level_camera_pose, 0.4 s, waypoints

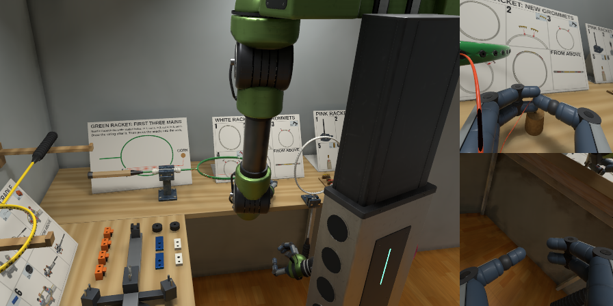R 211 924 1072, -54 22 81, 60 -58 55, 29, tips 0 -23 130, 12 22 131, -12 22 131. L 167 721 1317, 10 4 99, 99 0 -10, 0, tips 0 4 128, 12 -4 131, -12 -4 130. Base. Camera 1561, 1 42 91, 100 -3 0
R553731518446522581560442555029t500500500i500500500m500500500 L542680579510504599599500490000t500500500i500500500m500500500 B500500500

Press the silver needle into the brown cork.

Rt500500499m500500499 L542681579t500498499i500503498m500502499
